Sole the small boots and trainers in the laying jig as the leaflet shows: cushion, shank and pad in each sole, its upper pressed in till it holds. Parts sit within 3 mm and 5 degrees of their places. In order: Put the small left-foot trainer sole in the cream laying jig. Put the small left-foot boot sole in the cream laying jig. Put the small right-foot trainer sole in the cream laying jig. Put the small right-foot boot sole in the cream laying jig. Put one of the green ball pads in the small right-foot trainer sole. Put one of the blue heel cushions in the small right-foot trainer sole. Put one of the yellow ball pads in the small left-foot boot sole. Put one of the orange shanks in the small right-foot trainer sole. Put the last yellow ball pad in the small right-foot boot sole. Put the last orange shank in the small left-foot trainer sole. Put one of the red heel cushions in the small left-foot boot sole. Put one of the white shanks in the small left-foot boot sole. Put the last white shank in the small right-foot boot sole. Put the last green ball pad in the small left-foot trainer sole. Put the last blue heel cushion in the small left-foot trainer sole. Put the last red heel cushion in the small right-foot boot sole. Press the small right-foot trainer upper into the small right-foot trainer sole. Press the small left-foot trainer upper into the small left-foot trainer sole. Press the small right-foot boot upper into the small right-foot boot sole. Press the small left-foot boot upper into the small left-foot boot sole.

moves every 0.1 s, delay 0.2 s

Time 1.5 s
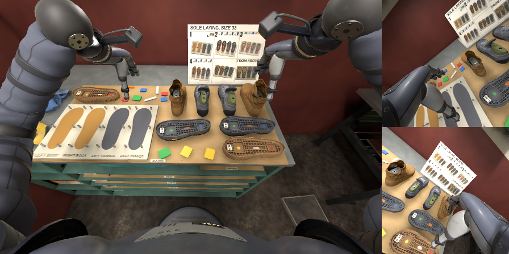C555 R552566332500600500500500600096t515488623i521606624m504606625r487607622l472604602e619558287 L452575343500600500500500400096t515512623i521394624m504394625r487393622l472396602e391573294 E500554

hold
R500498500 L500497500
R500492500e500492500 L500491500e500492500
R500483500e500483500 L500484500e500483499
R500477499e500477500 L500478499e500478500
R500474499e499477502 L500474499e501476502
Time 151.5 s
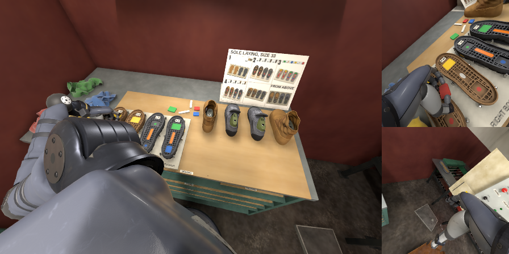C554 R641572221500600500594500534096t515488623i521606624m504606625r487607622l472604602e604551136 L402642351512598483454490412018t517477607i518432608m507456565r490458557l479459552e398603265 E545553

L482509485498487499500
L493512494
L499511500
L500506501
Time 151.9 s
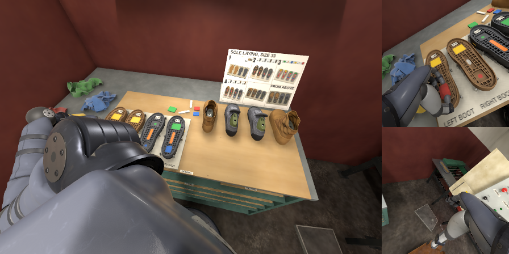C554 R641572221500600500594500534096t515488623i521606624m504606625r487607622l472604602e604551137 L392645342519597484479488403018t517477607i518432608m507456565r490458557l479459552e401604254 E545553

L500502500
hold
hold
L499502501499499500500
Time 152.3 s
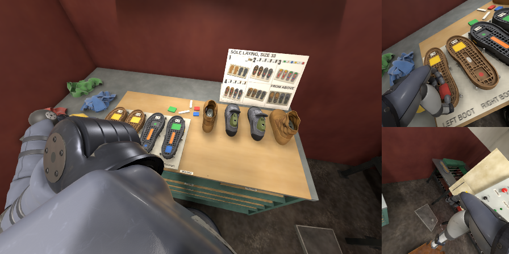C554 R641572220500600500594500534096t515488623i521606624m504606625r487607622l472604602e604551136 L392647342519597483478488403018t517477607i518432608m507456565r490458557l479459552e402605253 E545553

L498504502497499499500
L499505501
L500504500
hold
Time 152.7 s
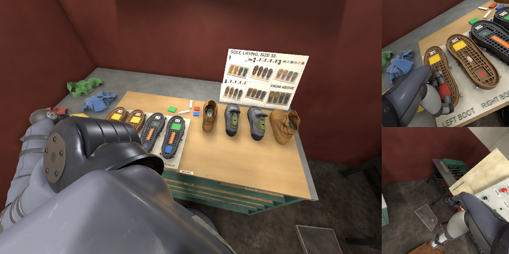C554 R641572221500600500594500534096t515488623i521606624m504606625r487607622l472604602e604551136 L391648342520596481479485403018t517477607i518432608m507456565r490458557l479459552e401604254 E545553

hold
L500500500
hold
hold
L500502500
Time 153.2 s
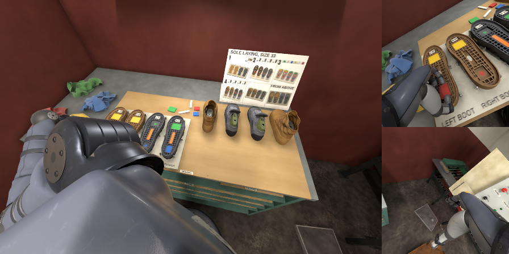C554 R641572221500600500594500534096t515488623i521606624m504606625r487607622l472604602e604551136 L391649342520596481479485403018t517477607i518432608m507456565r490458557l479459552e401605255 E545553

L500504500
L500503501
L499502502
L498501503i500505499
